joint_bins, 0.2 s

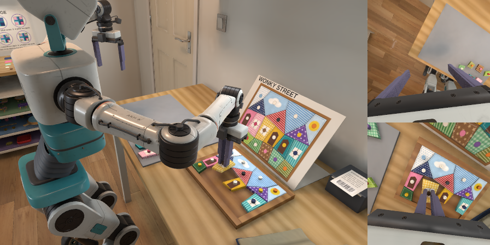R joints 80 71 -82 97 -93 90 14, 446 -413 852, 0 0 -100, 20 -98 0, 12. L joints 117 66 -84 121 -64 109 -89, 332 280 1045, 0 0 -100, 50 -87 0, 128. Torso joints 305. Base. Camera -94 -908 1451, 50 69 -52, 81 -59 0

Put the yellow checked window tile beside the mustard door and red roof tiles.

126 133 129 126 127 125 147 0 128 128 128 128 128 128 128 255 128 128 128 128
